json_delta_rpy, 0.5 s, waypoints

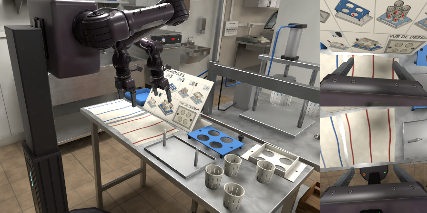R 298 -43 1052, 14 0 -99, -3 -100 0, 110. L 542 -32 1016, 31 -1 -95, -4 -100 0, 110. Base. Camera -328 -989 1501, 61 69 -39, 76 -65 4

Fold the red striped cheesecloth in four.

{"right": {"position": {"x": -1.9, "y": 6.2, "z": -51.1}, "rotation": {"roll": 0.0, "pitch": 0.2, "yaw": 0.0}, "grip": 0.64}, "left": {"position": {"x": -2.1, "y": 0.4, "z": -40.7}, "grip": 0.65}, "base": {"forward": 0.1, "left": -0.1, "turn_left": 0.0}}
